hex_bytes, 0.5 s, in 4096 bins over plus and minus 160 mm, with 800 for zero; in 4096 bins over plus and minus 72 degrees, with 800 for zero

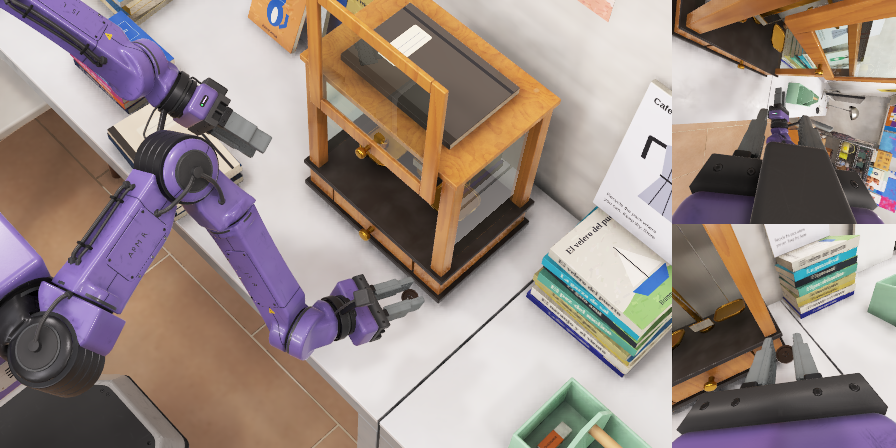R 106 1599 812, 84 32 44, 44 8 -89, 26. L -132 1400 967, 81 53 -27, 39 -82 -41, 45. Camera 1725, -1 86 51, 100 1 0

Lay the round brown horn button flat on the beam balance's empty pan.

95A42A9A98DF83479CD35800800800800800800843
